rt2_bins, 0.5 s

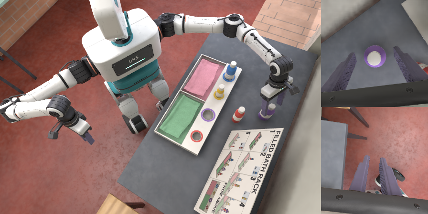R 339 -350 205, 16 -9 -98, -87 -48 -10, 22. L 633 444 111, 29 1 -96, 3 -100 0, 84. Base. Camera 764 -125 1063, -40 13 -91, 51 85 -11

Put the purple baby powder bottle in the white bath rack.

0 128 128 128 128 128 128 210 132 129 84 128 128 128 88 128 128 128
